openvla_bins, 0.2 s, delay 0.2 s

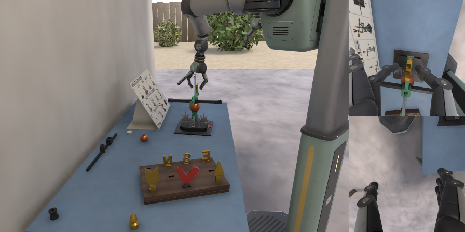R 492 -431 1561, 2 93 36, -99 -3 15, 126, tips 0 -75 145, 23 74 147, 0 74 147, -23 74 147. L 128 -174 1523, -7 89 45, 98 14 -13, 35, tips 0 28 145, 23 -99 132, 0 -25 146, -23 -101 130. Base. Camera 609, -2 -93 -36

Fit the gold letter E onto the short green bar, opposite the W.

128 128 128 128 128 128 255 128 128 128 128 128 128 128 128 128 128 128 128 128 124 126 128 128 128 70 128 128 128 128 128 128 128 128 128 128 128 128 128 128 128
